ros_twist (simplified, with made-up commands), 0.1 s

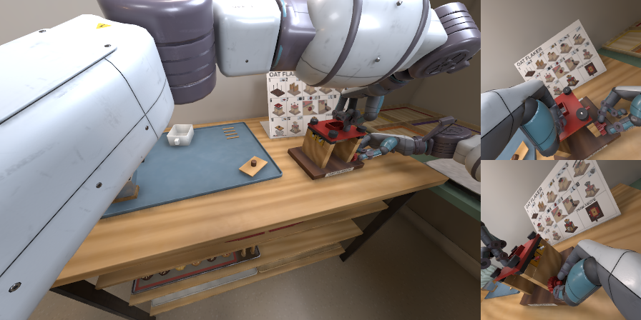R 694 -495 45, -24 91 -34, 97 19 -18, 6, tips 21 39 153, 24 77 155, 9 55 93. L 691 -395 163, 1 -1 -100, -99 -12 0, 0, tips 30 -55 100, 26 -58 153, 8 -54 93. Camera 263 -9 400, 78 -8 -62, -11 -99 0

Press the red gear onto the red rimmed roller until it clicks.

right_twist: {linear: {x: 0.000, y: 0.000, z: 0.000}, angular: {x: 0.00, y: 0.00, z: 0.00}}
right_gripper: {position: 0.006}
right_thumb: {thumb_x: 0.000, thumb_y: 0.000, thumb_z: 0.000}
right_index: {index_x: 0.000, index_y: 0.000, index_z: 0.000}
right_middle: {middle_x: 0.000, middle_y: 0.000, middle_z: 0.000}
left_twist: {linear: {x: 0.000, y: 0.000, z: 0.000}, angular: {x: 0.00, y: 0.00, z: 0.00}}
left_gripper: {position: 0.000}
left_thumb: {thumb_x: 0.000, thumb_y: 0.000, thumb_z: 0.000}
left_index: {index_x: 0.000, index_y: 0.000, index_z: 0.000}
left_middle: {middle_x: 0.000, middle_y: 0.000, middle_z: 0.000}
